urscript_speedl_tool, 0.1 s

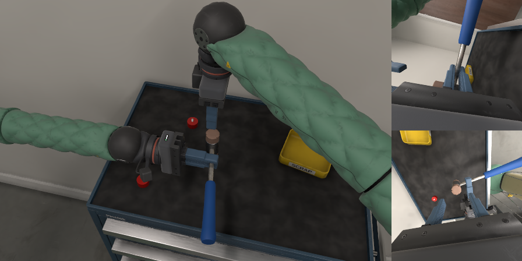R 39 575 524, 0 100 -1, -20 -1 -98, 56. L 39 691 478, 97 0 -23, 0 100 0, 10. Camera 817, 0 77 64, 100 0 0

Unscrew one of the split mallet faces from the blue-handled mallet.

speedl(in_tool([-0.005, -0.009, 0.091, 0.00, 0.00, 0.00]), a=5) # right
rq_move(135) # right
speedl(in_tool([0.000, 0.000, 0.000, 0.00, 0.00, 0.00]), a=5) # left
rq_move(255) # left
